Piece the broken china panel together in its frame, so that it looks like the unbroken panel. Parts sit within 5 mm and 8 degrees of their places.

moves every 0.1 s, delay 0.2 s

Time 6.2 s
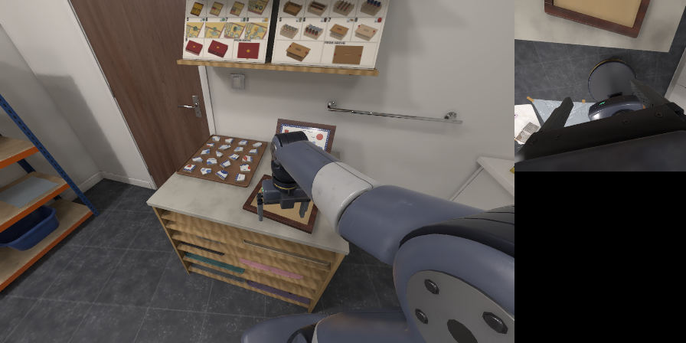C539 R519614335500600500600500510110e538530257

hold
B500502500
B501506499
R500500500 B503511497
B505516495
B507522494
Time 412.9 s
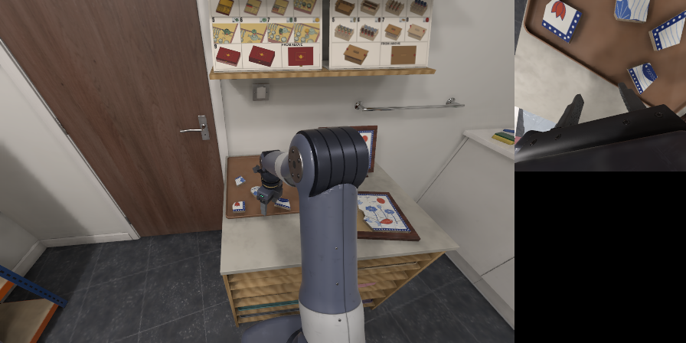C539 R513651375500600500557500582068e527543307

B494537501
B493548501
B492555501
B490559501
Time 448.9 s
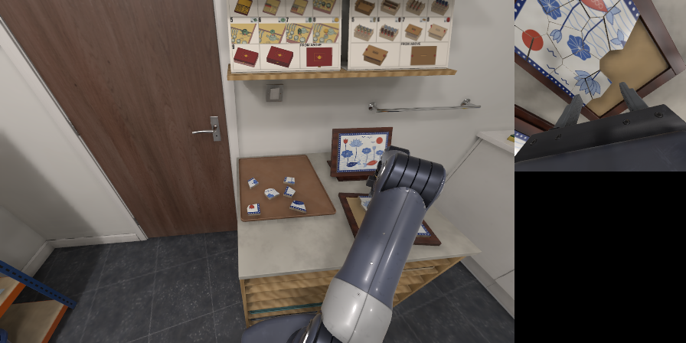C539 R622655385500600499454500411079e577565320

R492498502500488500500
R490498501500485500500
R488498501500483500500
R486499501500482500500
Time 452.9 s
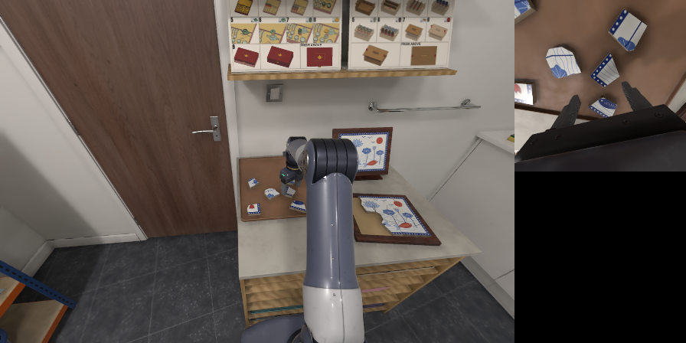C539 R537655404501600500577499563079e537560328

R484502502500482500500
R486502502500482500500
R486502503500482500500
R487502503500483500500
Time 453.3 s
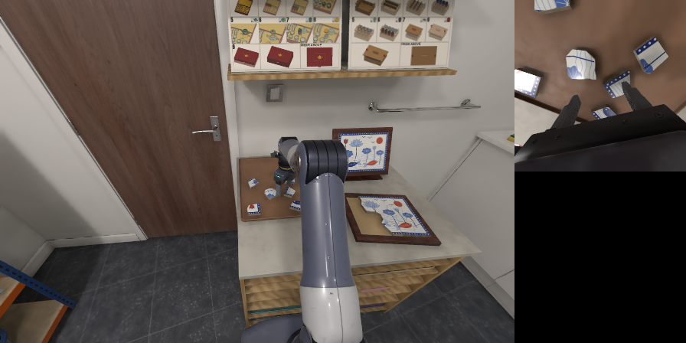C539 R530656406501600500556500583079e533561329

R488502502500484500500
R489502501501486501500
R490502501501488501500
R491502500500489500500
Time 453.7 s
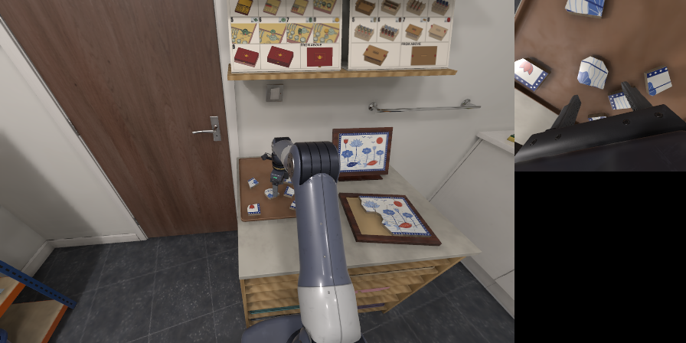C539 R525658407501600500535500594079e531563330

R492503500500491500500
R493503500500493500500
R495502501500495500500
R496502501500497500500
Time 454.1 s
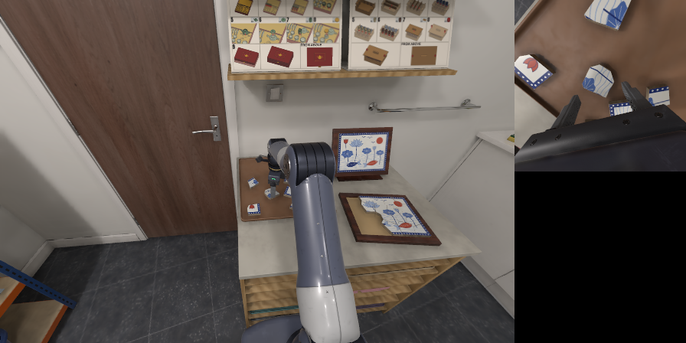C539 R521659407501600500521500598079e529564331

R497503500500498500500
R498503500
R498503500
hold
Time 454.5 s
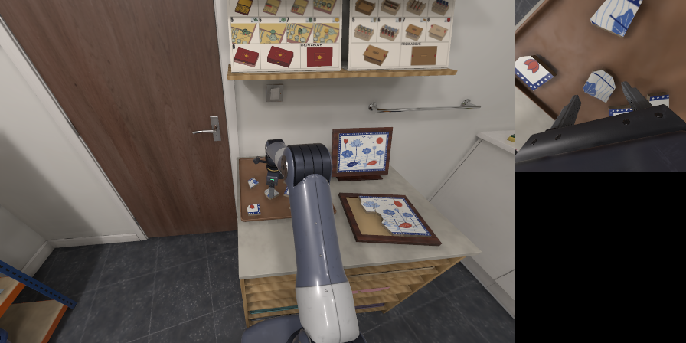C539 R519661408501600500518500598079e528566332

R499501500
R500501500
R501501500
hold
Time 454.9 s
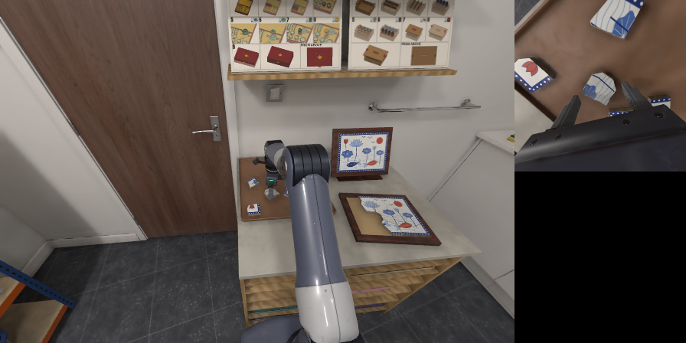C539 R519662408501600500518500598079e528566333

R501500499
R500500499
R500500499
hold
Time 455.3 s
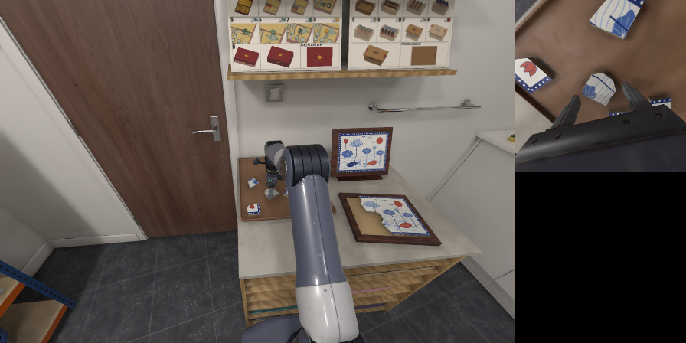C539 R519662408501600500518500598079e528566333

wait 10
R501499499
hold
hold
hold
R501500499
R501502498500499500500
R501504498
R500504498
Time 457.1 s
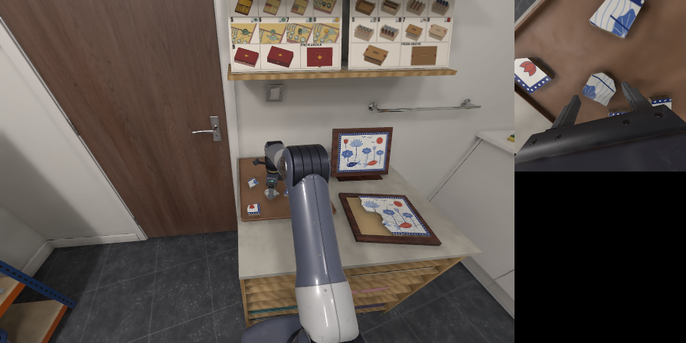C539 R519663408501600500517500599079e528566333

R500504498
R500505499
R500505499
R500503499
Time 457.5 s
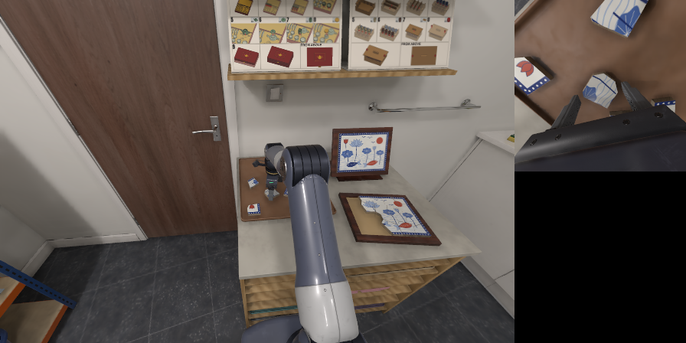C539 R519665408501600500517500599079e528567333

R500501499
hold
hold
hold
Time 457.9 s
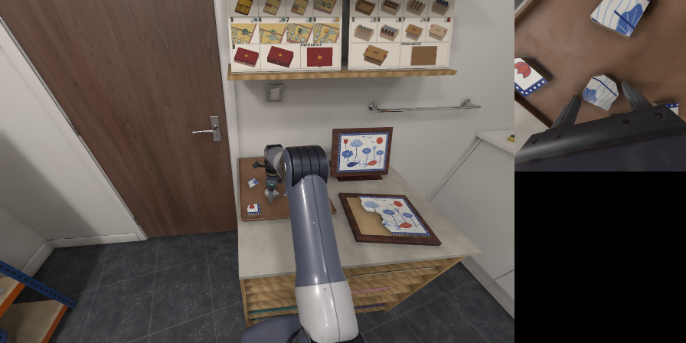C539 R519666408501600500517500599079e528568334

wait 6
R501499499500499500473
hold
hold
hold
hold
hold
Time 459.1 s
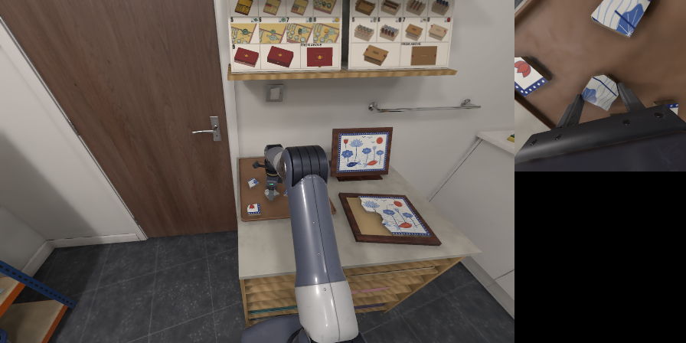C539 R519666408501600500516500599063e528568334

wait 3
R500498499
R500496499
R501493499
R501490499
R500488499
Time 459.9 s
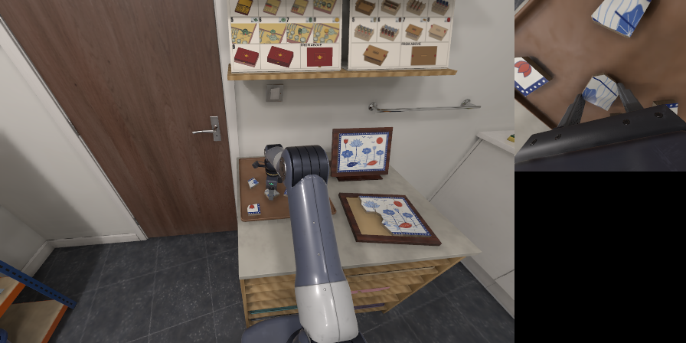C539 R519665408501600500516500599062e528567333

R500488499
hold
hold
hold
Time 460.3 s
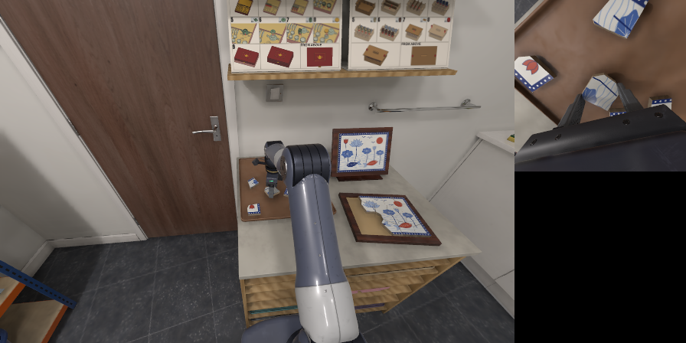C539 R519661408501600500516500599062e528565332

hold
R501497499500502500500
R502495499500505500500
R505492498501508500500
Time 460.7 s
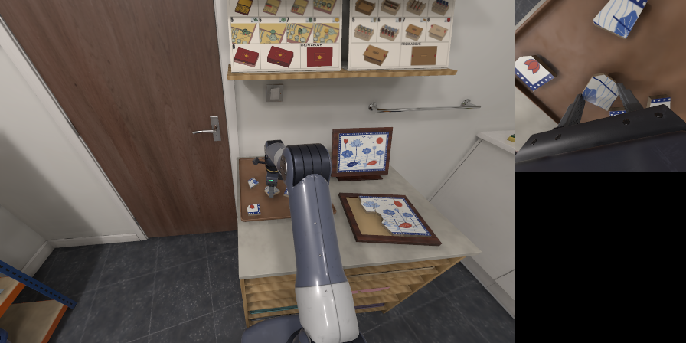C539 R519661407501600500517500599062e528565332

R509490497501511500500
R515489495500515500500
R520491492500517500500
R526491490500518500500
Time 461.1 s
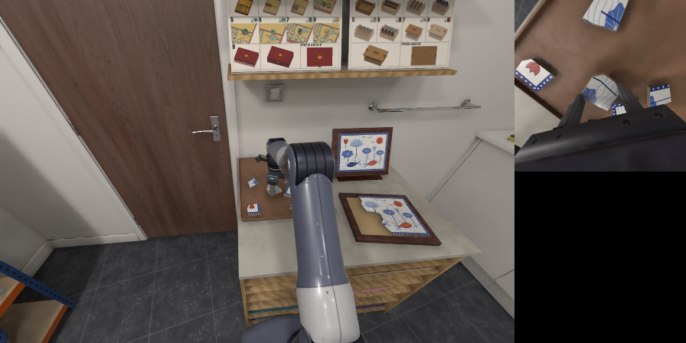C539 R523657406501600500534500594062e530563330

R531490489500518500500
R534491487500518500500
R534492486500518500500
R534494486500518500500
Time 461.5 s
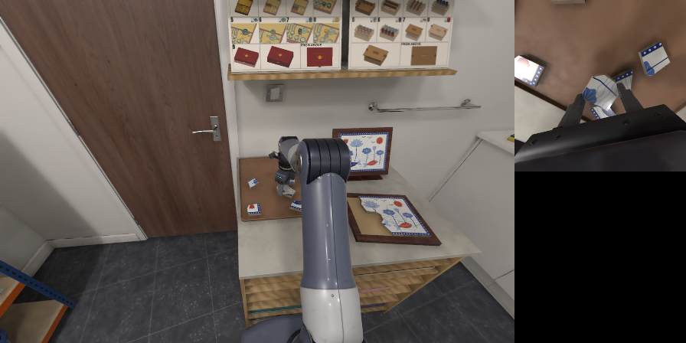C539 R535654402501600500558500581062e536558326

R535495487500518500500
R534496487500518500500
R533497487500518500500
R533497487500518500500
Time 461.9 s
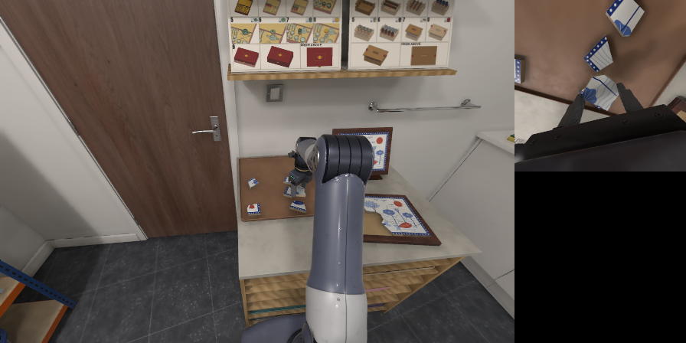C539 R551652396501600500579500562062e543554322

R534496488500518500500
R535497486500518499500
R534498485500518499500
R534498486500519500500
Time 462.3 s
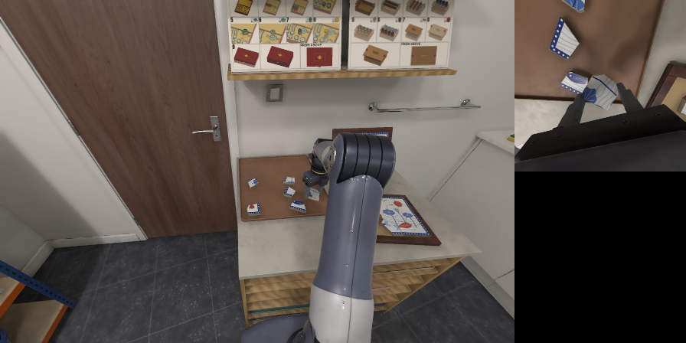C539 R565651391501600500593500538062e549552318

R535499486500518500500
R534501487500518500500
R533501488500518500500
R535502487500518499500
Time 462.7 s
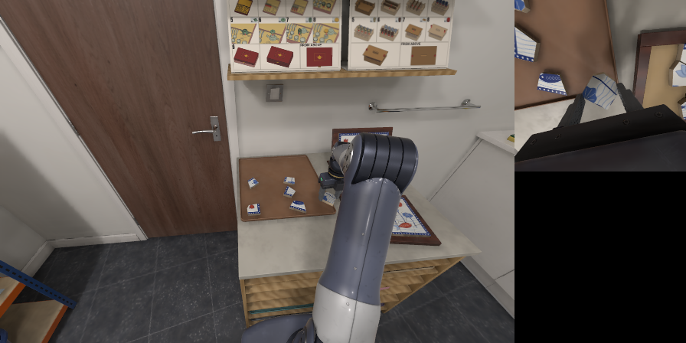C539 R580651385500600500599500510062e556551316

R535502486500518499500
R536501486500518500500
R536500487501518500500
R532502488500518499500
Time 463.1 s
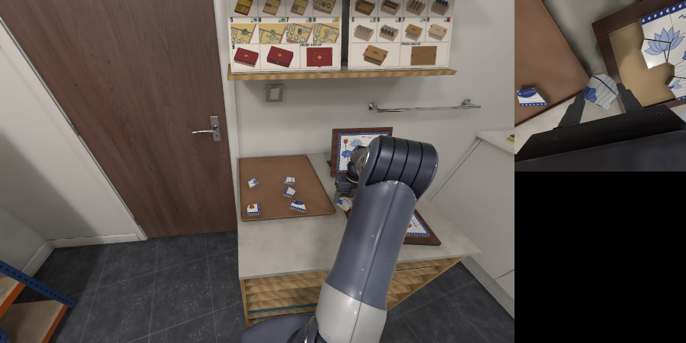C539 R596652380500600499598499482062e563552314

R528503489500518499500
R526503491500518500500
R525504492500518500500
R521504493500516500500
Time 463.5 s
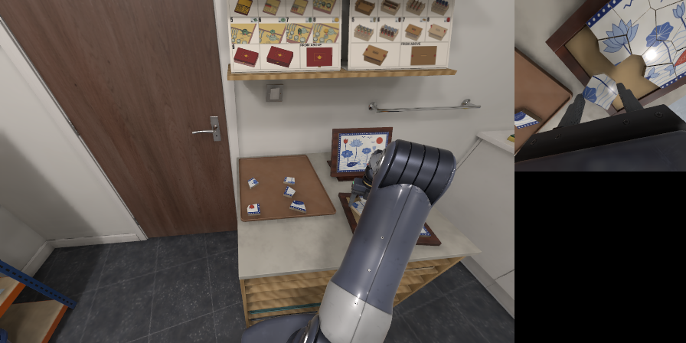C539 R609653375500600500590499456062e569554313

R518504493500514499500
R514504494501511499500
R512504495501508500500
R510504495500505500500
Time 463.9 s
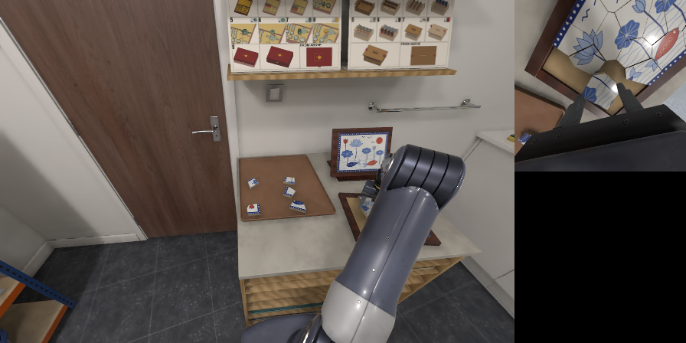C539 R618656373501600500578499437062e574556312

R507504496500503500500
R505504498
R504504499
R502503499
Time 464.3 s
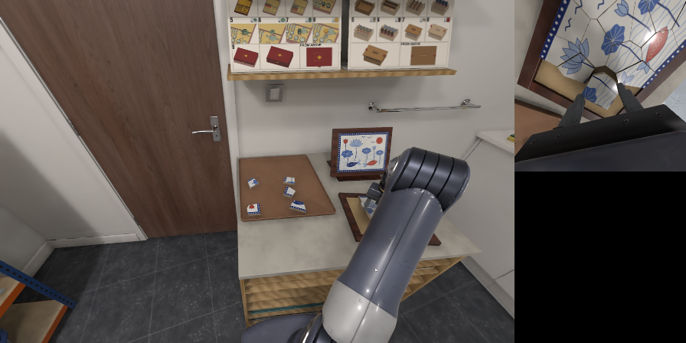C539 R621658371500600500574500433062e576558313

R500502499
R499501499
hold
R499500499
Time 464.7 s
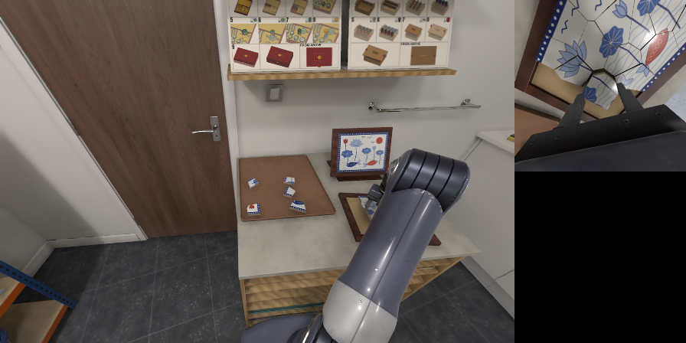C539 R622659371501600500575499433062e577558313

hold
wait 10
R499499500
hold
hold
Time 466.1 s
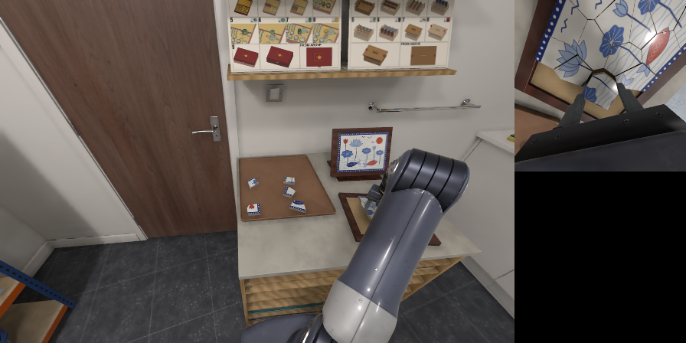C539 R622659371501600500575499433062e577558313

hold
R500500499
R500501499
R500502499
R500502499500501500500
R500503500
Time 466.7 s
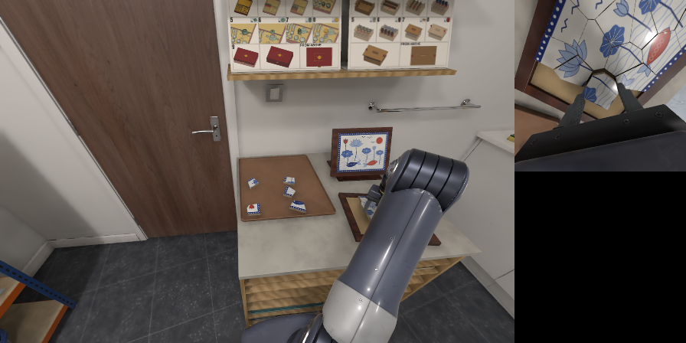C539 R622660371501600500575499433062e577559313

R501503500
R501502500
R502501500
hold
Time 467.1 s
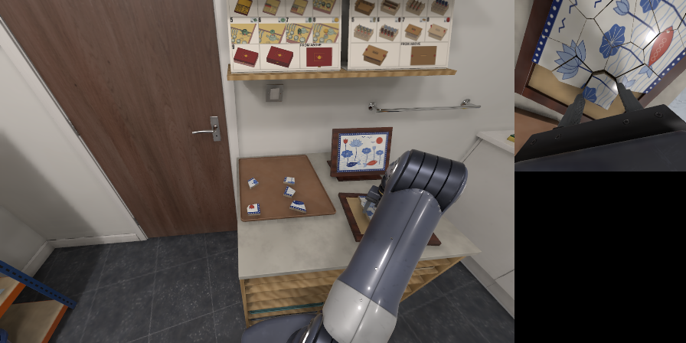C539 R622662371500600500574499433062e577560314

R501499500
hold
hold
hold
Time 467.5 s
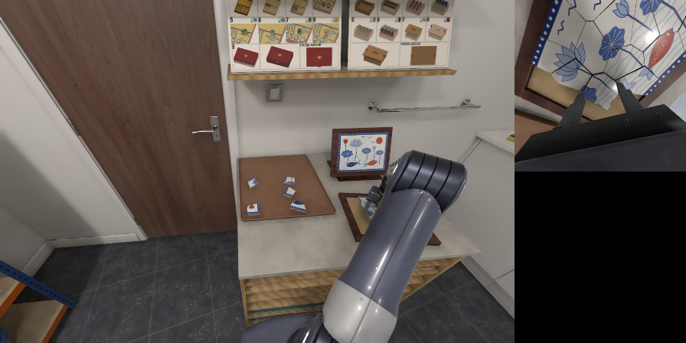C539 R623662372501600500574499433062e578560314

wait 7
R499499499500500500514
R499499499500500500509
hold
hold
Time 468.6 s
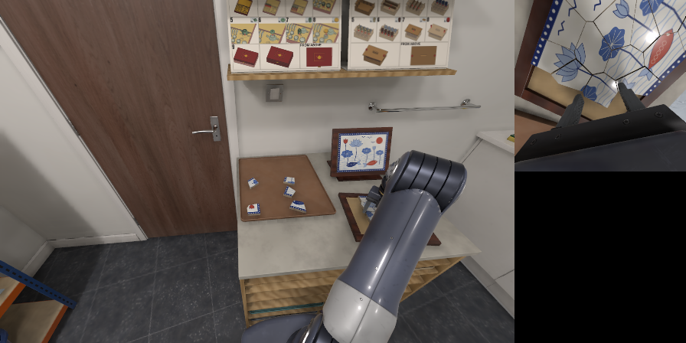C539 R623662372500600500574499433071e578560314

R500498499
R500497499
R500494499
R500489500
R500486500
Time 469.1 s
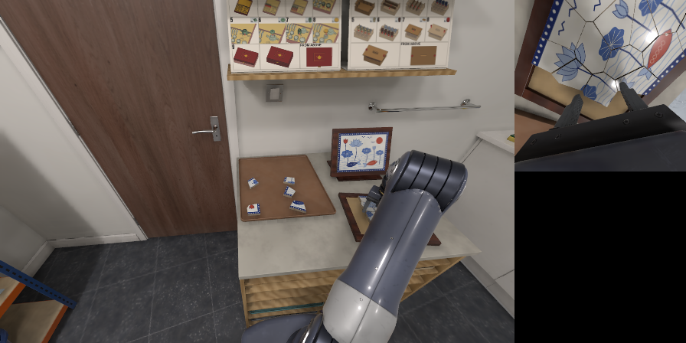C539 R623661371500600500574499433071e578560314

R499486500
R499489499
R500492499
R500496499
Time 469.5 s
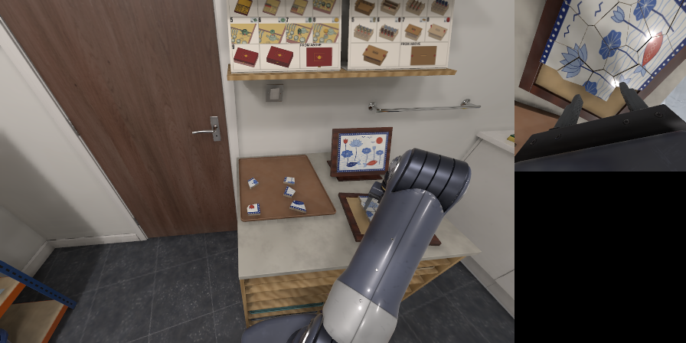C539 R623655372500600500574499433071e576558312

hold
hold
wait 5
R494499501500498500513
R487498503500496500500
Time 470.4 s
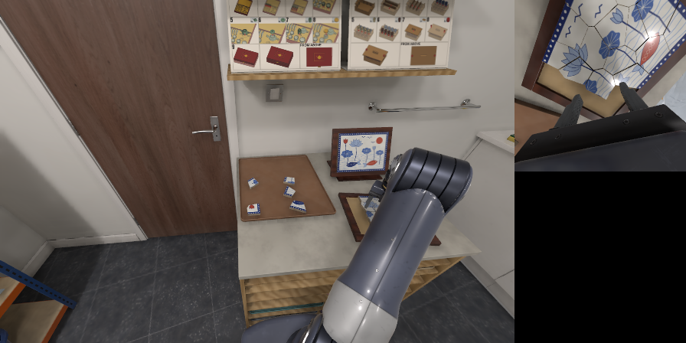C539 R623655371500600500574499433071e576557312

R476498505500492500500
R466499506500489500500
R458497508500487500500
R452496509500484500500
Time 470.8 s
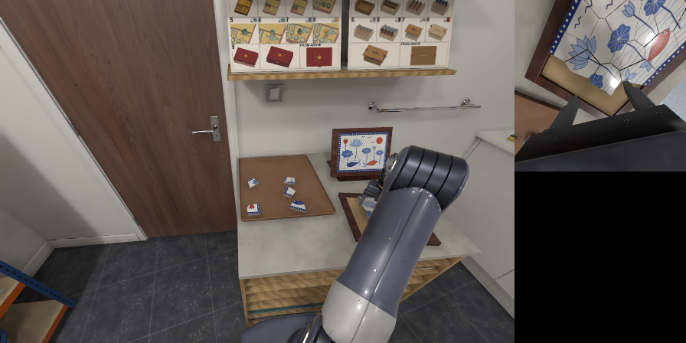C539 R615654373500600500580499440084e571555312

R451496510500484500500
R450498511500484500500
R451498511500484500500
R450498511500484501500
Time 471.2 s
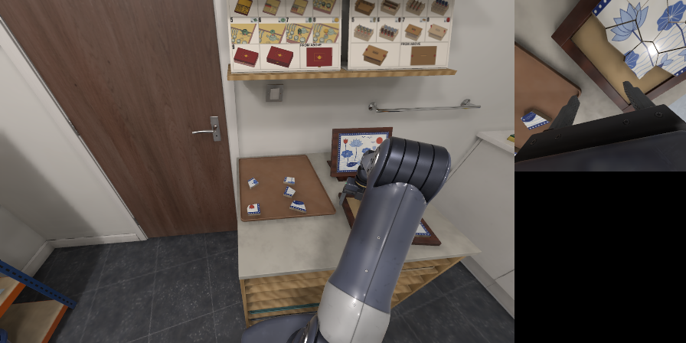C539 R594653378501600500592499460084e561551313

R450498511500483501500
R452500509500483500500
R453504508500484500500
R456507508500485501500
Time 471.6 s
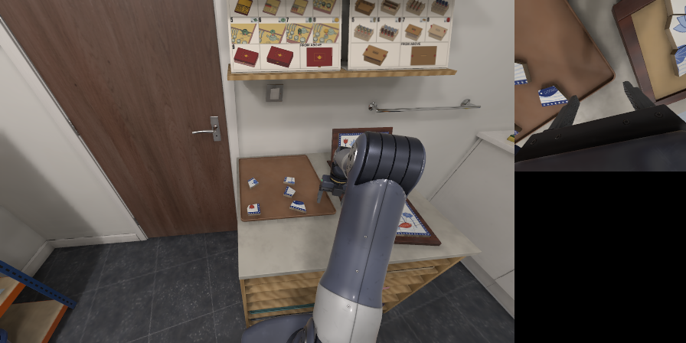C539 R572653383501600500599499484084e551549314

R459509507500489501500
R466509505500494500500
R474509502
R481510501
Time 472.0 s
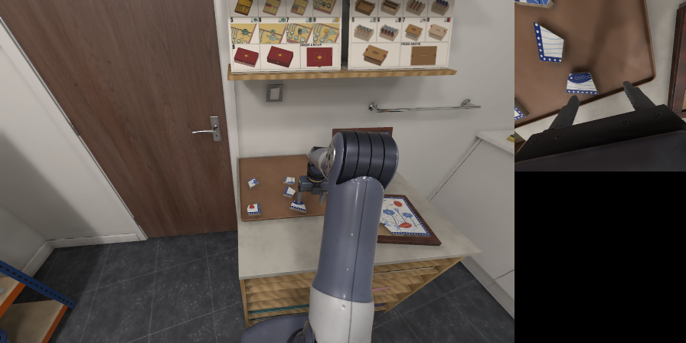C539 R554656386501600500600499504084e543550317

R489510501
R495509500
R498505499
R499502500
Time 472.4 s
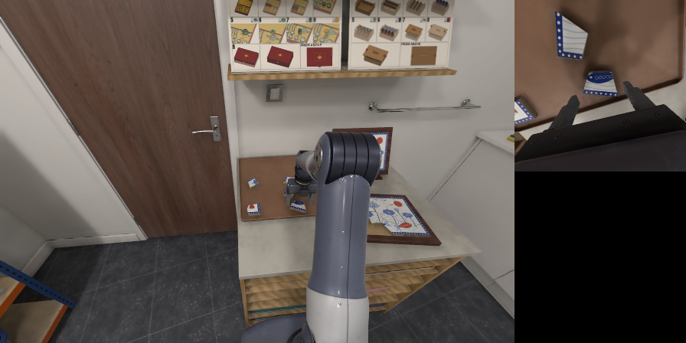C539 R546661387501600499600499505084e541552320

hold
hold
hold
hold
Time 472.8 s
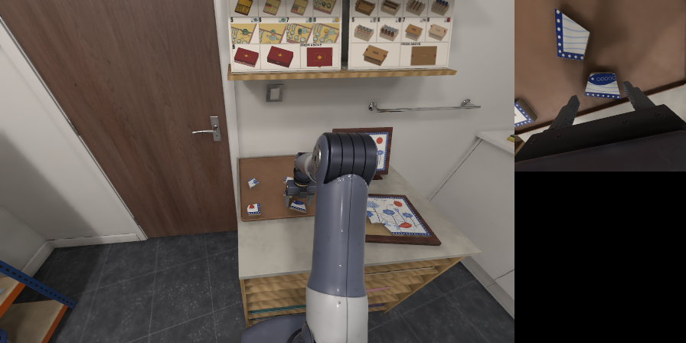C539 R546662387501600500600499505084e541552320

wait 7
R501500499
hold
R501499499
hold
hold
hold
R500501499
R500502499
R500503499
R501505499
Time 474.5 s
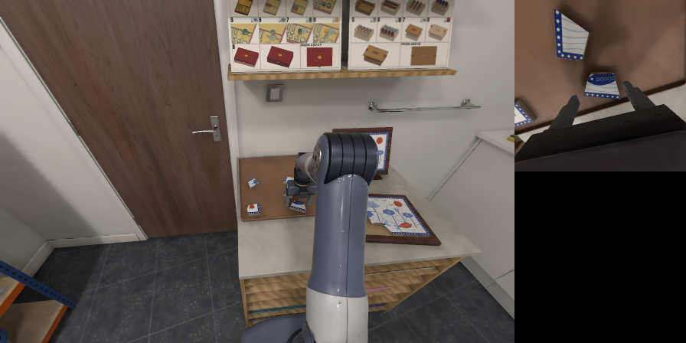C539 R546662387501600500600499505084e541552320

R501506500
R501505500500499500500
R500504500
R500504499
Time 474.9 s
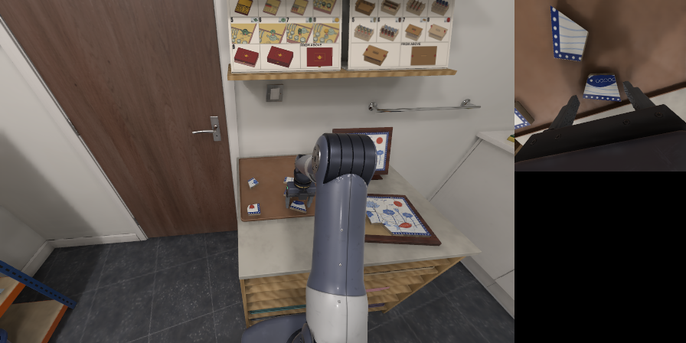C539 R546665387501600499600499505084e541554321

hold
R500501499
hold
hold
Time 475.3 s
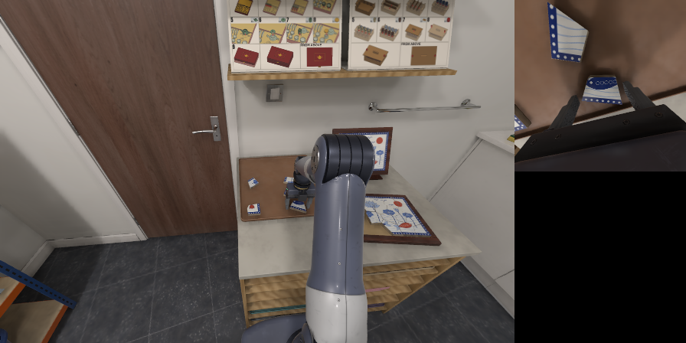C539 R546666387501600500600499505084e541554322

R500499500
hold
hold
hold
hold
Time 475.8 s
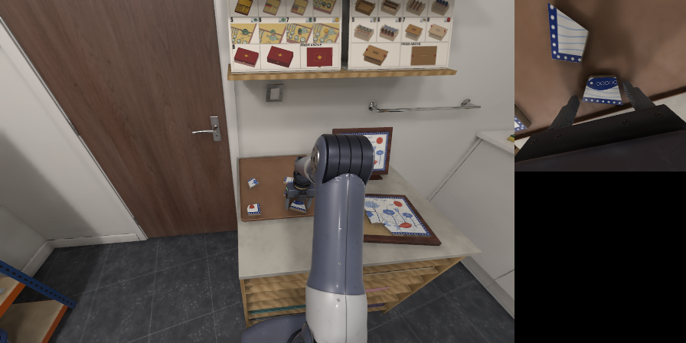C539 R546666387501600500600499505084e541554322

hold
hold
R500499499500500501473
hold
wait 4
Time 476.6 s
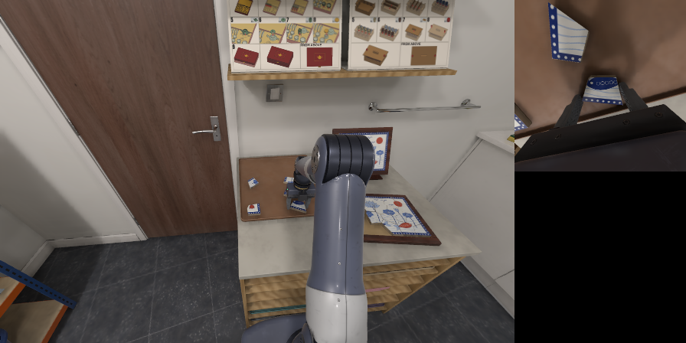C539 R546666387500600499600500505068e541554322

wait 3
R501498499
R501495499
R500492499
R500489500
R500488500
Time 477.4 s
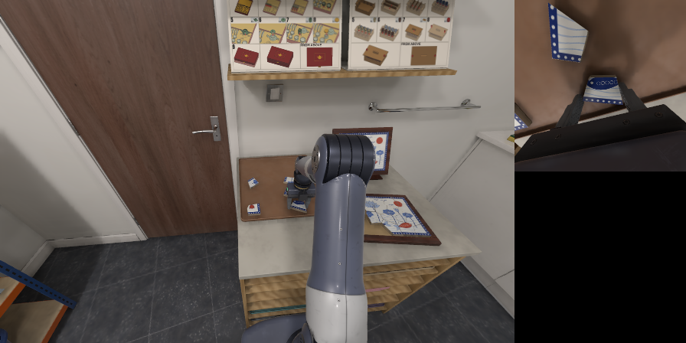C539 R546665387500600499600500505068e541553321

R500491499
R499495499
hold
R500499499
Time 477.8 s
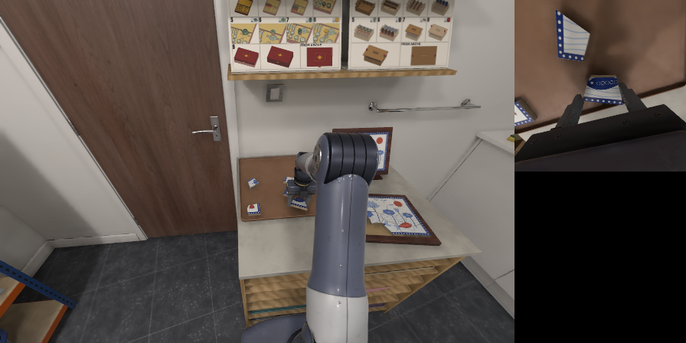C539 R546661387500600500600500505068e541552320

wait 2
R502496498
R504492497500499500500
R509488495500498500500
R516486493500497500500
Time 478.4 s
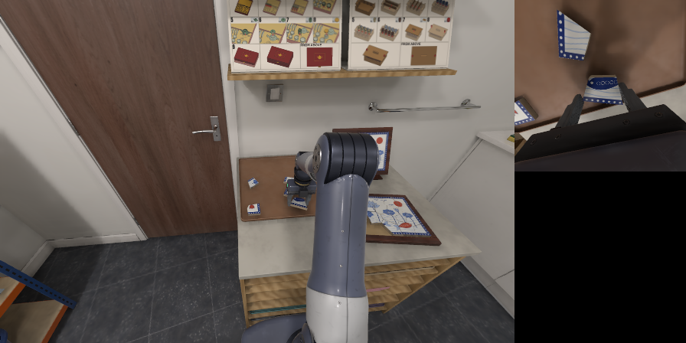C539 R546660387500600499600500506068e541551319

R526486489500496500500
R533487485500496499500
R537490483500496499500
R538492482500495500500
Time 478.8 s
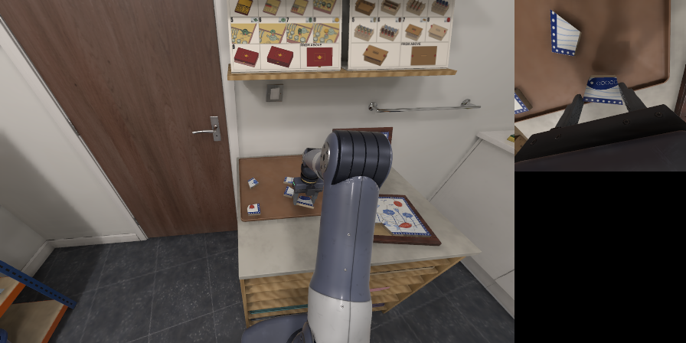C539 R555655384500600500599500511068e546548314

R538494482500495500500
R538495483500495500500
R539496483500495500500
R539496482500495499500
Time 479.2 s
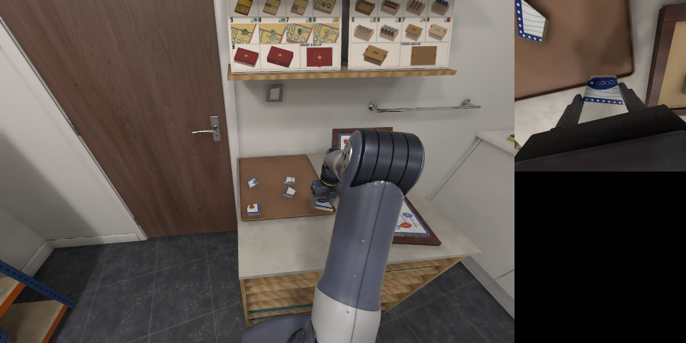C539 R572652376500600500598500518068e552545309

R538496482500495499500
R538497482500495500500
R538500482500496500500
R537503482500496499500
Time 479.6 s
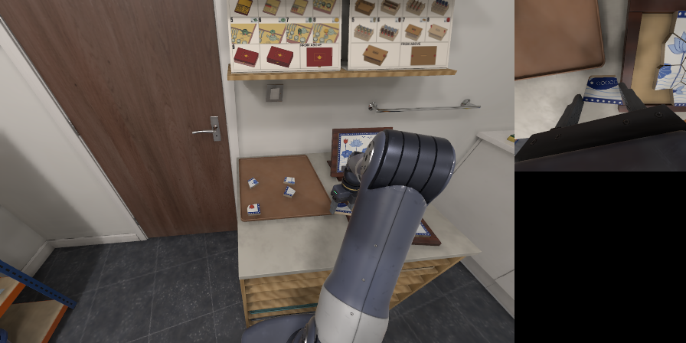C539 R589650369501600500597500526068e559545305

R536505484500495499500
R535505486500495500500
R534506487500497500500
R530507487
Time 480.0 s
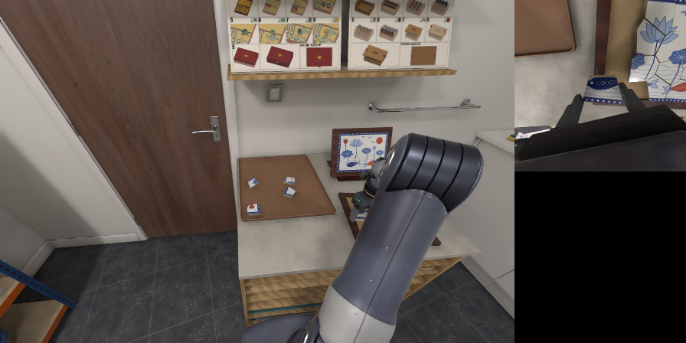C539 R605652361501600500595499533068e567547303

R525506489500499499500
R518506492
R512506494
R508507495
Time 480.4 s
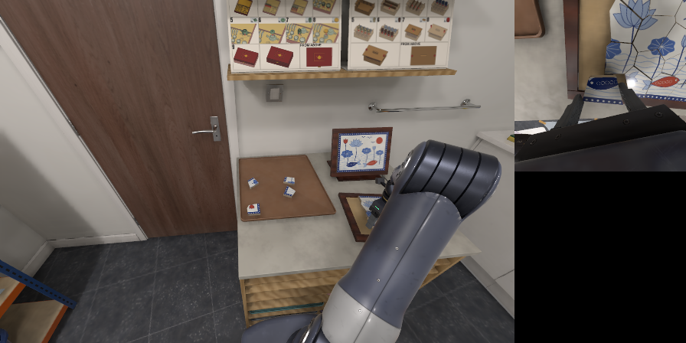C539 R617655357501600500594499535068e572549303

R505506497
R503505498
R501503499
R499502499
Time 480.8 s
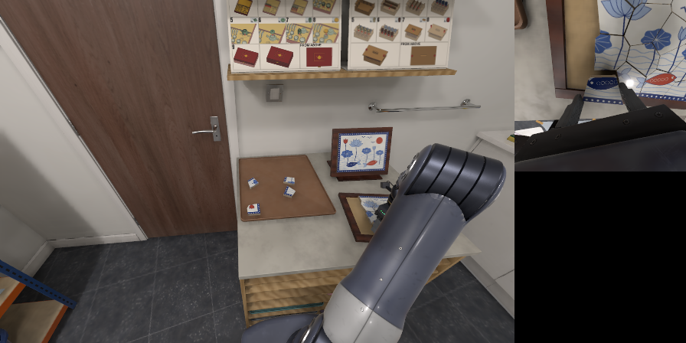C539 R621658355501600500594499535068e575551304

hold
hold
R500499500
hold
